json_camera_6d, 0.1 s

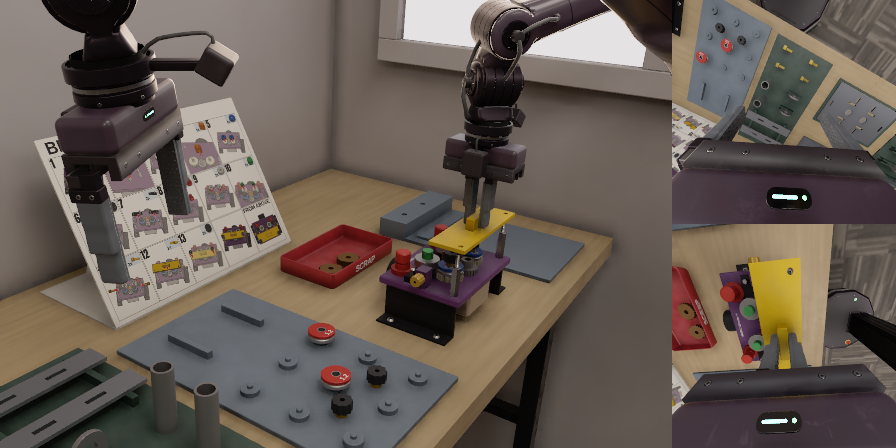R 217 -10 1064, -4 93 38, 82 24 -52, 13. L -162 7 597, 8 89 46, -23 46 -86, 110. Base. Camera 541, 3 -93 -38
{"right": {"position": [0.217, -0.010, 1.064], "rotation": [0.571, -0.288, 0.769, 0.820, 0.245, -0.517], "gripper": 0.013}, "left": {"position": [-0.162, 0.007, 0.597], "rotation": [0.971, 0.038, -0.238, -0.228, 0.464, -0.856], "gripper": 0.110}, "base": [0.000, 0.000, 0.000]}

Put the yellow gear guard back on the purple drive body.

{"right": {"position": [0.216, -0.008, 1.065], "rotation": [0.574, -0.292, 0.765, 0.818, 0.242, -0.522], "gripper": 0.000}, "left": {"position": [-0.162, 0.007, 0.597], "rotation": [0.971, 0.038, -0.238, -0.228, 0.465, -0.856], "gripper": 0.110}, "base": [0.000, 0.000, 0.000]}
